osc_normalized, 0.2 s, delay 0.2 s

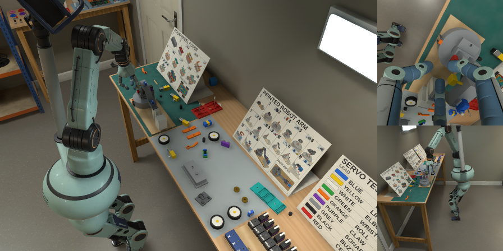R 308 358 1012, 11 1 -99, 99 1 11, 27, tips 0 -21 146, 19 11 147, -19 11 146. Base. Camera -54 -954 2008, 34 63 -70, 88 -48 -1

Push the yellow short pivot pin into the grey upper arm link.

[-0.005, 0.012, -0.003, 0.000, 0.000, 0.000, 0.62, 0.000, 0.000, 0.000, 0.000, 0.000, 0.000, 0.000, 0.000, 0.000, 0.000, 0.000, 0.000]
